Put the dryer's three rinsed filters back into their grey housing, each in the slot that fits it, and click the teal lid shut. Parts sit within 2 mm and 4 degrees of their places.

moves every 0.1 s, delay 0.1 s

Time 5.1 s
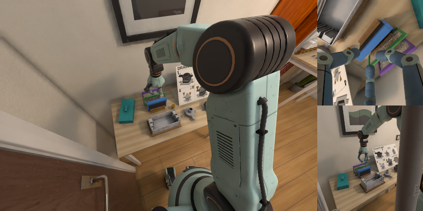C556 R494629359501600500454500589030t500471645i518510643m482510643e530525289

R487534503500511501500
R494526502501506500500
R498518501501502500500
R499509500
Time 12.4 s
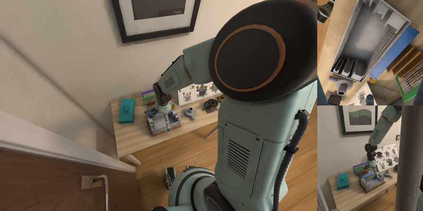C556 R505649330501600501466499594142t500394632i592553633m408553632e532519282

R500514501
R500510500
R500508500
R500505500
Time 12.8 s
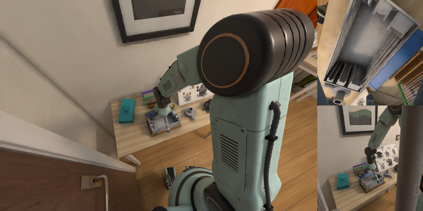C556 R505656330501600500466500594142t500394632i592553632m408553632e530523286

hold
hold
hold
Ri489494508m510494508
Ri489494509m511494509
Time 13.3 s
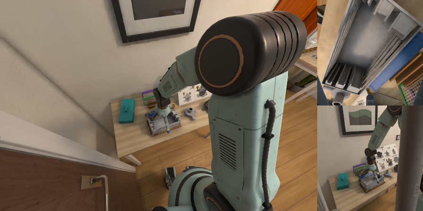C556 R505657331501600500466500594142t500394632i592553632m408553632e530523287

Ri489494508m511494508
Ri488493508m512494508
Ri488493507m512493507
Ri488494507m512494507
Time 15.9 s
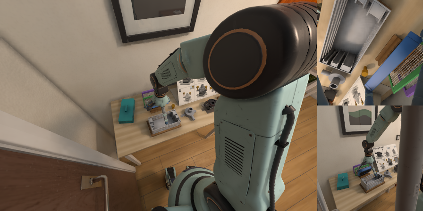C556 R502643339500600501466500594142t500394632i584545640m420543643e532520283

R499468506488500497500
R501470501487500496500
R503478495486499496500
R506487491486499496500
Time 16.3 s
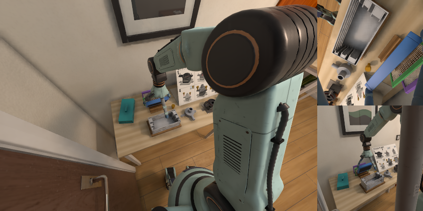C556 R502630340504599484467517593142t500394632i584545640m420543643e532522285

R508492490485500496500
R508494491485500496500
R508495491486500496500
R507496489487500496500
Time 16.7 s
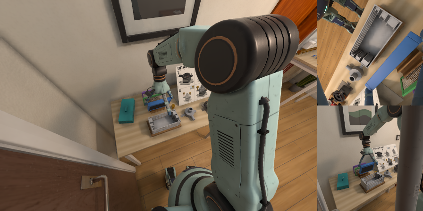C556 R505625335510592463467538586142t500394632i584545640m420543643e531525290

R509498486489500496500
R510500484492499497500
R509501486
R506502489
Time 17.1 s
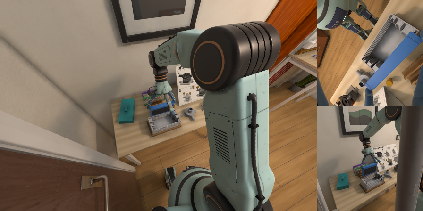C556 R509624329515584449469553579142t500394632i584545640m420543643e530528292

R503502493
R501500498
hold
hold
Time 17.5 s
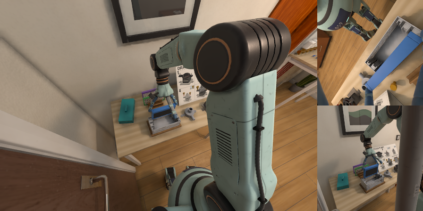C556 R510625326515584448469554578142t500394632i584545640m420543643e531526291

R501502497502501502500
R502503494504501503500
R502503493505500503500
R502503493505500503500
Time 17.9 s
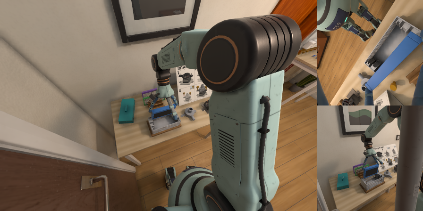C556 R511626325513586450469551580142t500394632i584545640m420543643e532524289

R501503496503501503500
R501503499
R502504499500500501500
R503504499
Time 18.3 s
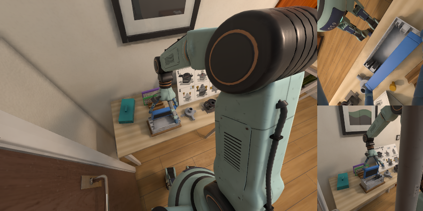C556 R511627323509588454468546583142t500394632i584545640m420543643e534522286

R502503502498499501500
R500502506495499500500
R498502511492500497500
R497501513490500495500
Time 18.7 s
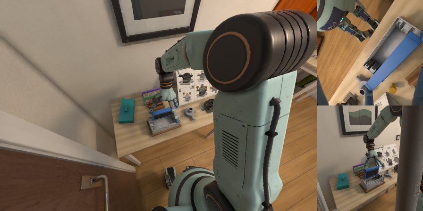C556 R512628324509587451466549580142t500394632i584545640m420543643e533524289

R496502509493499495500
R495503502497499495500
R495503498500500495500
R494504498502500496500
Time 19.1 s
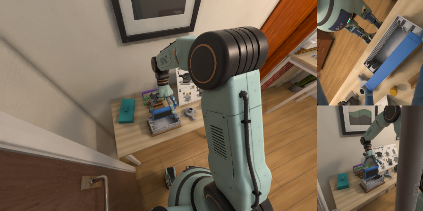C556 R511629327516580442470559575142t500394632i584545640m420543643e530531296

R496503499502500497500
hold
hold
R500500500500500501500
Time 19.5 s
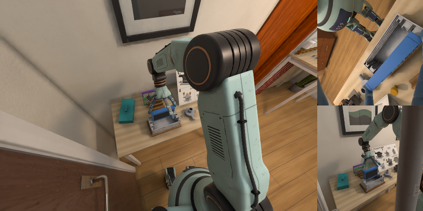C556 R509630327519581444473559576142t500394632i584545640m420543642e528532296

hold
R500501500
R501506500499500501500
R501512500
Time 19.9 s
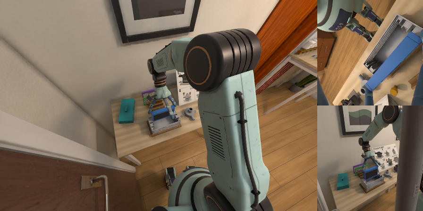C556 R509630327519581444473559576142t500394632i584545640m420543642e528532296

R500516500
R500518500500500501500
R500519500
R501518500
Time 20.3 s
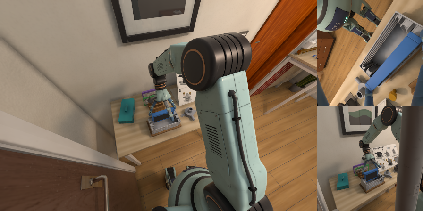C556 R509637326518580443472560575142t500394632i583545640m420543642e527535299

R501515500
R501511500
R501506500
hold
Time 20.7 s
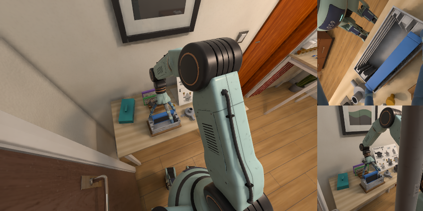C556 R510644327518580443472560575142t500394632i584545640m420542643e526538302

hold
hold
Ri509506493m490506493
Ri511507491m489507492
Ri511506491m489507492
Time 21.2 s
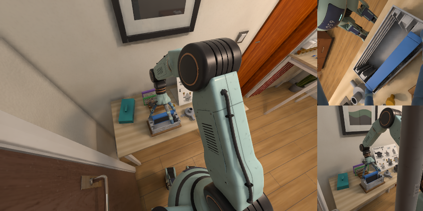C556 R510644326518580443472559575142t500394632i585546639m419543642e526538302

Ri505504495m492506493
Ri499501500m497504497
Ri498501501m501502499
Ri497500502m501501500
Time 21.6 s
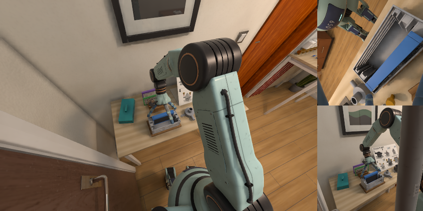C556 R510644327518580443472559575142t500394632i593552632m407552633e526538302

Rm500501499
Rm501500500
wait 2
R499492500
R498483500
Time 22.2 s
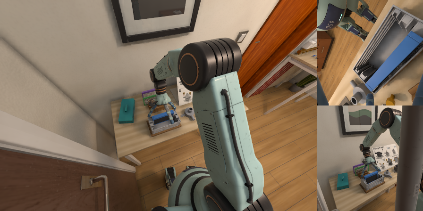C556 R510644326518580443472559575142t500394632i591553633m410552634e526538302

R499479500
R500479500
R500483500
R500489500
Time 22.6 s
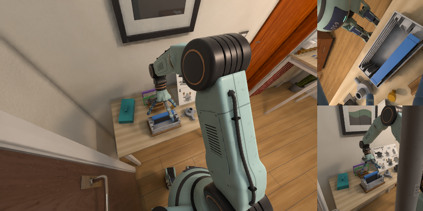C556 R509636327518580443472559575142t500394632i591553633m410552634e527534298

R500495500
hold
R500500500
hold
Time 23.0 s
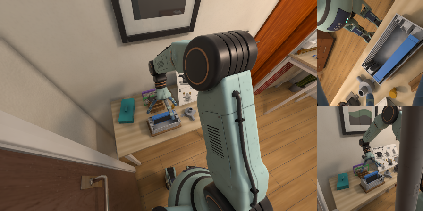C556 R509633327518580443472559575142t500394632i591553633m410552634e528533297

R500500501t500516510i476486513m523487512
R495501508503500501500t500536515i469482513m529483513
R490502516507500502500m526485510
R485503525511500503500i484491502m517490503
R480504533514500504500t500507501i488493501m512493501
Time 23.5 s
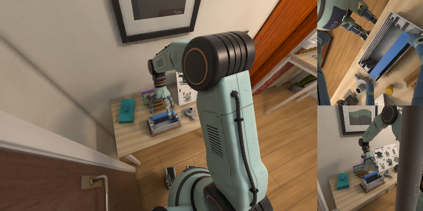C556 R507633330516583447471555578134t500424646i564537646m435537646e527533298

R477504537516500505500t500503500i488493500m511494500
R477504538517500506500t500502500i489494500m511494500
R476504538517500506500t500503500i489494500m511494500
R476504537517500506500t500506500i489494500m511494500
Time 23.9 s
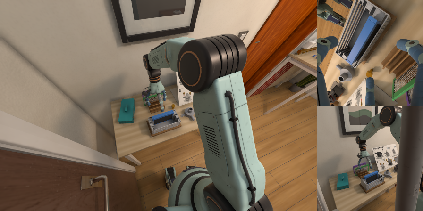C556 R498635346511594467468535588107t500431647i550529646m449529646e525535298

R476506537517500505500t500509499i489494500m511494500
R478507536516500505500t500512499i490494500m511494500
R481509531514500505500t500512500i490494500m510494500
R485510524511500504500t500512500i490494500m510494500
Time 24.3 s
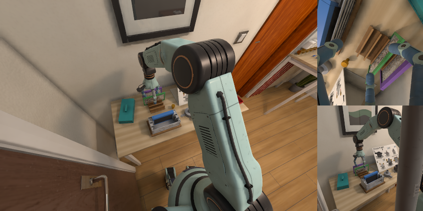C556 R488638363504599490466510594082t500441646i538522646m462522646e522538300

R490510515507500502500t500510500i496498500m504497500
R495510508t500512500i496498500m504497500
R498506504t500512500i498498500
Rt500512500
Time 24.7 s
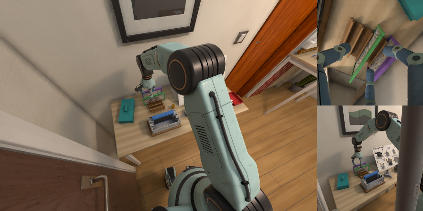C556 R483643371500600501466500594060t500455646i530518646m470517647e520541302

Rt500502500i496497499m505498499
R500500499t500507498i488493496m512493496
R500502499t500503499i497499499m503498499
R500509500t500511498i491495497m509495497
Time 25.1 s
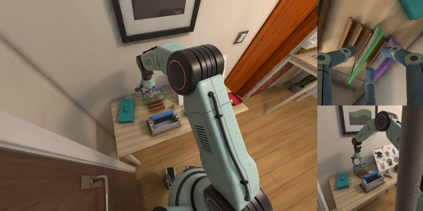C556 R483643371500600501466499594045t500465646i525514645m476514645e520542302

R501515500499501501500t500500501i506504502m493504502
R501516500
R501513499
R500510500m497502501
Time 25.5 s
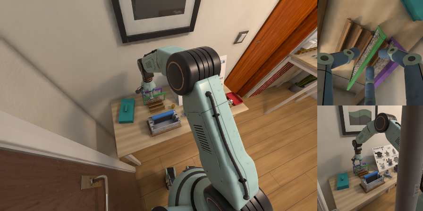C556 R483648371499600500467500594042t500469646i524514645m476514646e519544304

R500508500
hold
R500501500
hold
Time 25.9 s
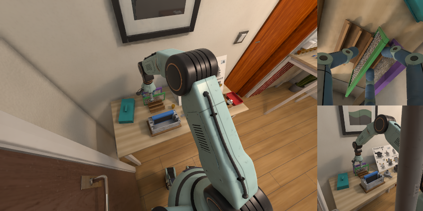C556 R483652371499600500467500594047t500468646i527516646m472516646e519545305

hold
Rt500506503i495497502m505497502
Rt500507502
Rt500507502i495497501m506497501
Rt500510500i493496499m508496499
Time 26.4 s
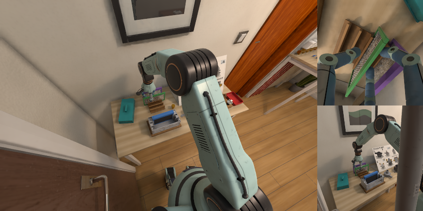C556 R483652371499600500467500594038t500473648i524514648m476514648e519545305

Rt500510499i492495498m508495498
Rt500512498i493496499
Rt500512497
Rt500512497m502499500
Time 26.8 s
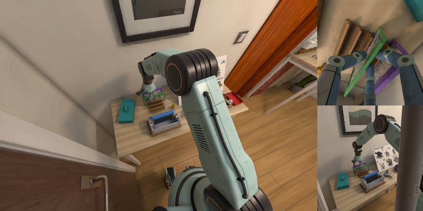C556 R483652371499600500467500594018t500486647i516509647m484509647e519545305

hold
Rt500512496m502499500
Rt500514494i499497499m502497499
Rt500515492i499495498m503495498
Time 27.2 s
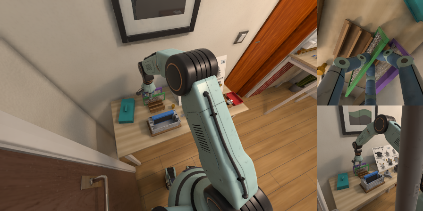C556 R483652371499600500467500594014t500493646i515511647m485511647e519545305

Rt500515491i499491497m503491497
Rt500513491i499488497m503488497
R500499500t500513491i497487497m504487496
R500494500
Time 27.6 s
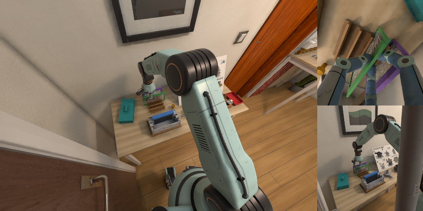C556 R483652371499600500467500594013t500495646i516511647m485512647e519545305

R500486501
R500475501
R500466500
R501462496
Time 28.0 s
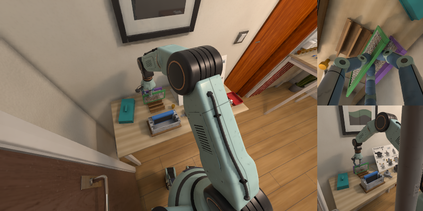C556 R483644371499600500467500594012t500494646i515510647m485510647e520543303

R503464491
R506469482
R509474474500499500500
R512481464
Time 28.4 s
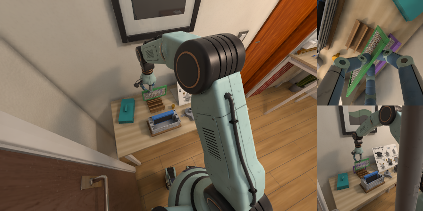C556 R485629366499600501467499594012t500494646i515510647m485510647e523534296

R515487457500500501500
R516493455
R517496453500500500500
R517498453501500500500
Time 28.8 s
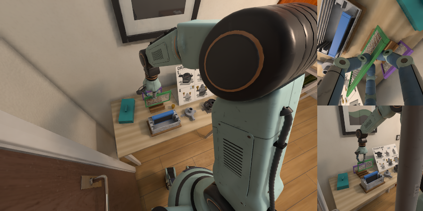C556 R491624347498600502466498594012t500494646i515510647m485510647e530520282

R517500453
R517501454
R516503456499500500500
R513507464500500501500
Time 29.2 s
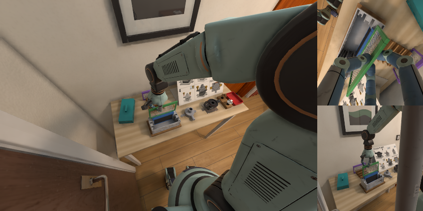C556 R499624326497600503466496594012t500494646i515510647m485510647e538511267

R510511473
R506512484
R503511493
R501507498
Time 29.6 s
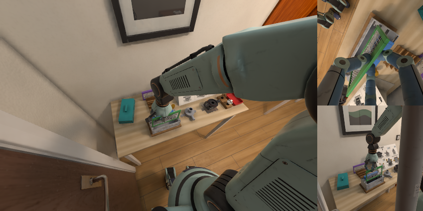C556 R502629316496600504466495594012t500494646i515510647m485510647e542509260

hold
hold
R500500500
hold
R501502501
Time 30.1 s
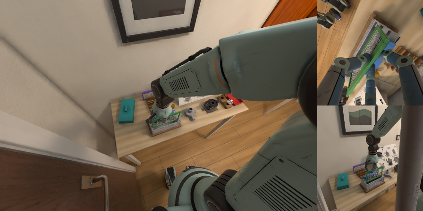C556 R502630316497600503466496594012t500494646i515510647m485510647e541509261

R502504501501501501500
R502505501502502502500
R502504501
R502505501501501502500
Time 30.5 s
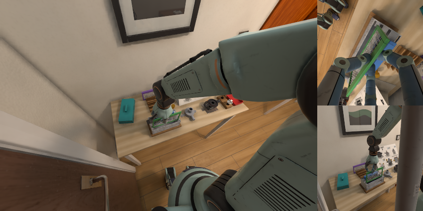C556 R503632316495600505468494595012t500494646i515510647m485510647e541509261

R501506501500500502500
R501504501
R501503500
R502502500
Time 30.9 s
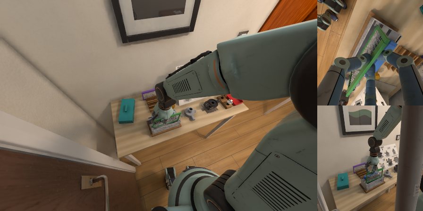C556 R504634317493600505468493595012t500494646i515510647m485510647e541509262

R503502501
R501503500500500499500
R498505499501500498500
R496506499502500496500
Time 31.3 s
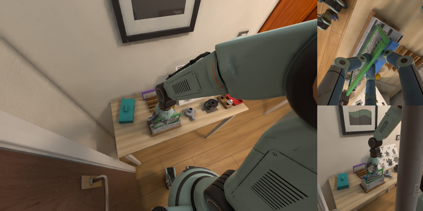C556 R504635317494600505468493595012t500494646i515510647m485510647e541509263

R496506499501500496500
R497504499501500497500
hold
hold
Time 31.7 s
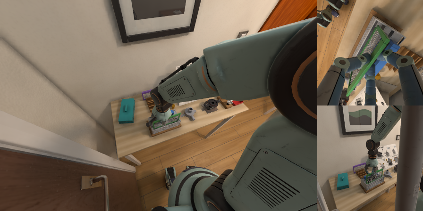C556 R503637316499600507468493595012t500494646i515510647m485510647e539510264

hold
R500506499
R500512499501500501500
R500517499
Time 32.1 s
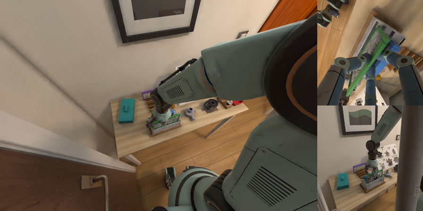C556 R503639316499600507468493594012t500494646i515510647m485510647e538511265

R501519500501500500500
R501520500
R501519500
R501515500
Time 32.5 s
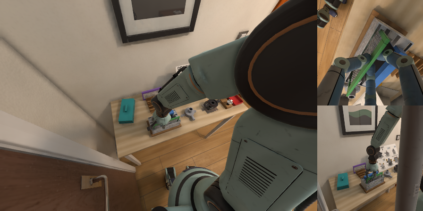C556 R503647316498600508468492594012t500494646i515510647m485510647e535513270

R500510500
hold
R500501500
hold
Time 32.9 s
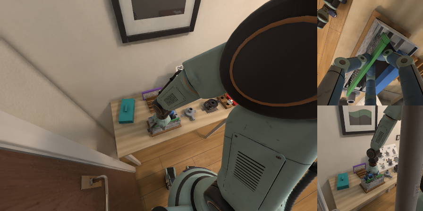C556 R503651316498600508468492594012t500494646i515510647m485510647e533515274

hold
Rt500501499i500499500m500499500
R500501500t500501500
Rt500499500i501500500m499500500
Rt500498500i503501500m497501500
R500496500t500496500i505502500m495502500
R500488500t500478499i516507499m484507499
R500478503t500476500i515507499m484507499
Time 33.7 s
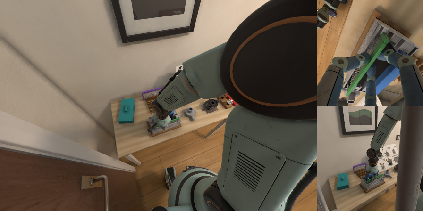C556 R503650316498600508468492594018t500490646i517512647m483512647e533515273

R498473508499500500500t500482500i508504499m491503499
R493478521t500494500i501500500m499500500
R488486534499500500500
R485492543498500499500
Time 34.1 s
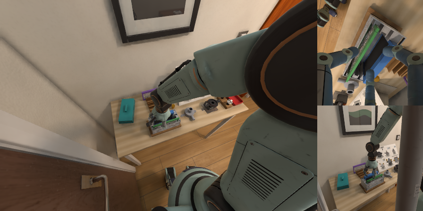C556 R502640321498600508468492594051t500468646i529517646m470517646e536513270

R484496546
R484498547499499500500
R484499547499499500500
R484500548
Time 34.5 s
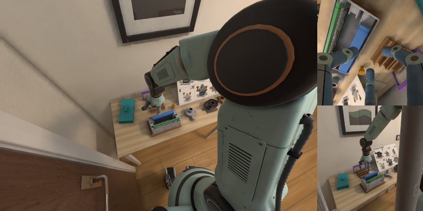C556 R495638340499600505468495594048t500468646i528516646m472516646e531519280

R483500548499500500500
R483500546
R484500545500499500500
R484501544500499500500
